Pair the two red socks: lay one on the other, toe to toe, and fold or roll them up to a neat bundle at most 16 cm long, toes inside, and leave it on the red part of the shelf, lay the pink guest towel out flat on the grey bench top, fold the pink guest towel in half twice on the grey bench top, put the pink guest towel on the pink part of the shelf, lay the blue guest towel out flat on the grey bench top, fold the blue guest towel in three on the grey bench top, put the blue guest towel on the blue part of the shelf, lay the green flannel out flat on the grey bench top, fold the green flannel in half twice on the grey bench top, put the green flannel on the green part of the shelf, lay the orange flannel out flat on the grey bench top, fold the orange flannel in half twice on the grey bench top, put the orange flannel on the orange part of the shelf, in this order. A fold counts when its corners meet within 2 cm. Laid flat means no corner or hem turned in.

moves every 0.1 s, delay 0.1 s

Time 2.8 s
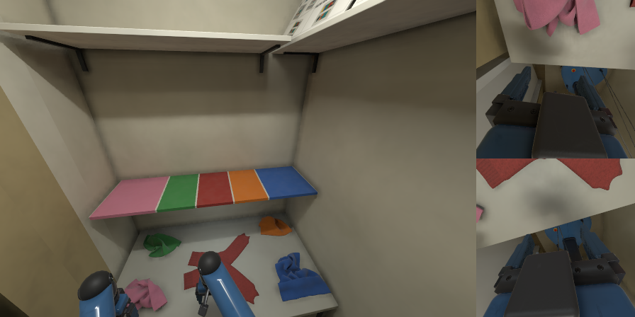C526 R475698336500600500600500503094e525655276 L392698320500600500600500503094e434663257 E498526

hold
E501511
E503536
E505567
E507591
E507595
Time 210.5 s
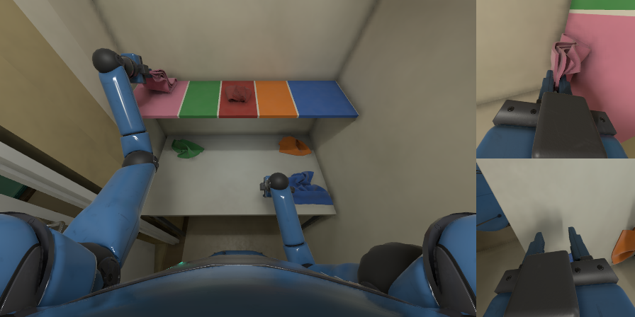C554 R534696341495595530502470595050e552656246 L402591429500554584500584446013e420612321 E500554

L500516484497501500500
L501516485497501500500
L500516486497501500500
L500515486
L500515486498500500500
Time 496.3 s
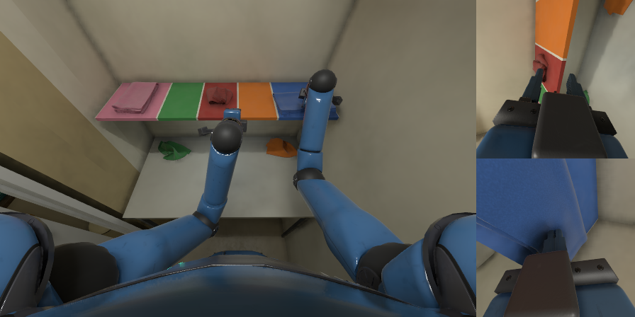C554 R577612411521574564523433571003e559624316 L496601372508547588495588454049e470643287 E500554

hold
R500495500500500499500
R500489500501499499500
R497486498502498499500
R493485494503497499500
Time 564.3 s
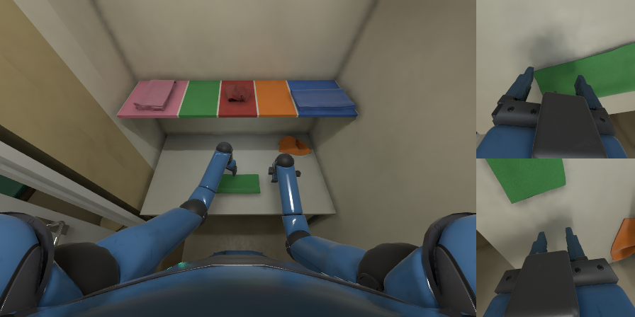C554 R549700362501598521510479597040e551653270 L483707377500599510591504459090e459641296 E500554

L501507510500483498500
L501510509500484499500
L501513509500484499500
L501517507499485498500
L500519505499487498500
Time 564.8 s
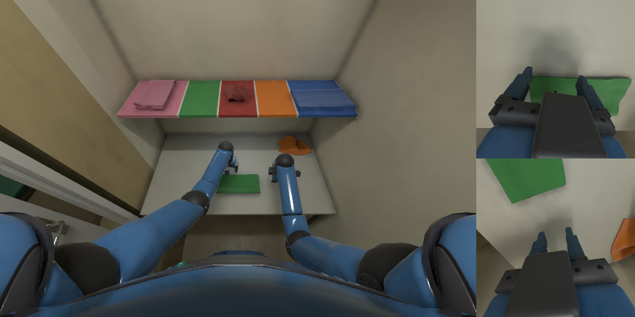C554 R549700362501598521510479597040e551653270 L484713383500600510599501490090e461635303 E500554

L500518502
L500515500500498500500
L500508500
hold
hold
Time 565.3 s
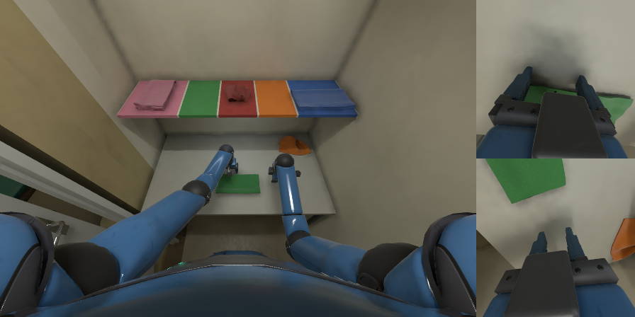C554 R549700362501598521510479597040e551653270 L484720384500600509600500499090e463631308 E500554

L500500499
hold
L500500498
L501499496
L501499494
L500500494
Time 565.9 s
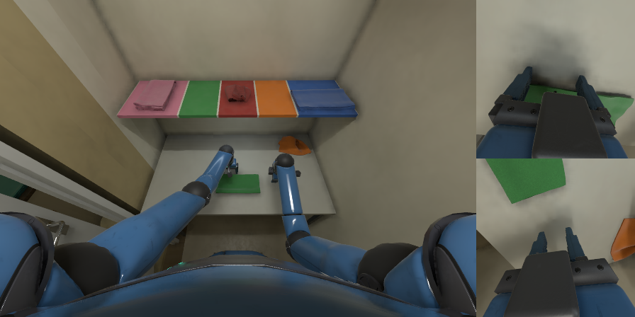C554 R549700362501598521510479597040e551653270 L484720382500600509600500499090e462633305 E500554

L500500493
L500500493
L500500494
L500500496
L500499498
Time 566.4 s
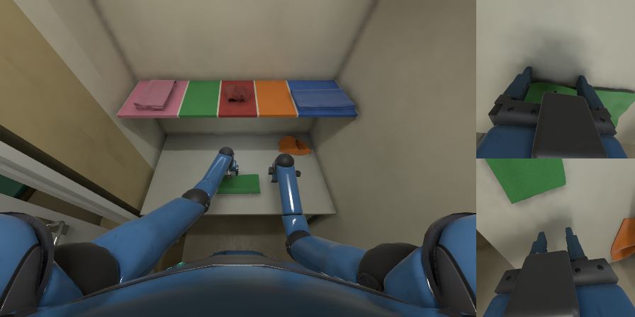C554 R549700362501598521510479597040e551653270 L484720379500600509600500499090e461636301 E500554

hold
L500500499
hold
L500499500
L501496503
L502492505500500500497
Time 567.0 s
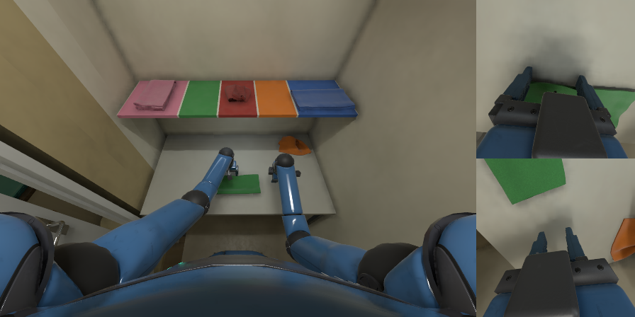C554 R549700362501598521510479597040e551653270 L484720379500600509600500499090e461636301 E500554

L504486501
L508481495499500500500
L512484488498500500508
L515490484497500500500
L516496480497500500500
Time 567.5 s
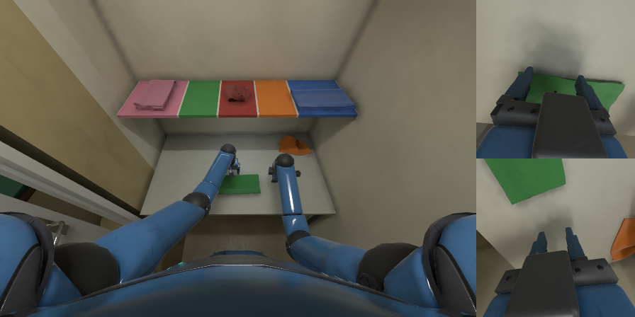C554 R549700362501598521510479597040e551653270 L489713376500600507600500499087e463639298 E500554

L518500478497500500500
L517503478497500500500
L515505479497500500500
L511510484497500500503
L507515489
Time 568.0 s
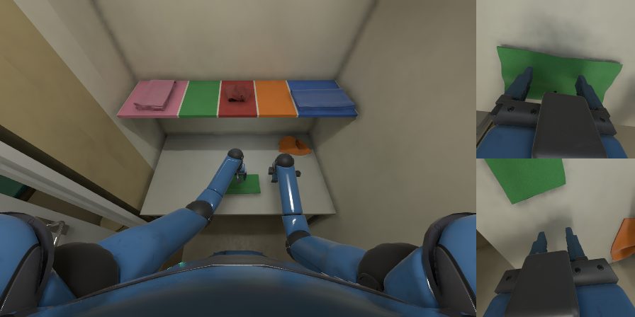C554 R549700362501598521510479597040e551653270 L497714365500600502600500499091e465642292 E500554

L504515494499500500495
L501512497
L500506499
hold
L500502499500500500497
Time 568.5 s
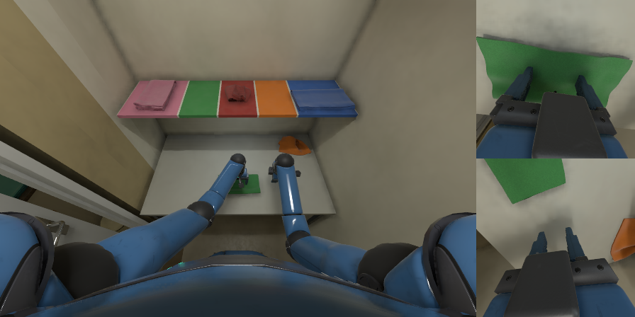C554 R549700362501598521510479597040e551653270 L499719363500600500600500499086e466641293 E500554

hold
hold
hold
L498502499500503500500
L497502498500506500500
L495503497499509500505
